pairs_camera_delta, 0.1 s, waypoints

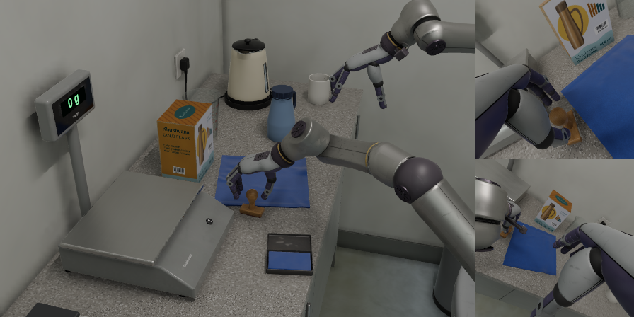R 304 -149 1453, 1 86 52, -92 -20 35, 106, tips 16 -12 136, 28 115 137, 5 116 138, -18 116 134. L 38 87 1512, -9 80 59, 96 23 -16, 52, tips 17 -18 137, 26 -86 138, 6 -88 138, -15 -86 134. Camera 927, -1 -86 -52

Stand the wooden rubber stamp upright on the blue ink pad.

L: position x=+0 y=+1 z=+1 rotation rx=-0.2 ry=+0.3 rz=-0.3 grip=-5 thumb thumb_x=+0 thumb_y=-2 thumb_z=+0 index index_x=+0 index_y=+2 index_z=+0 middle middle_x=+0 middle_y=+1 middle_z=+0 ring ring_x=+0 ring_y=+0 ring_z=+0
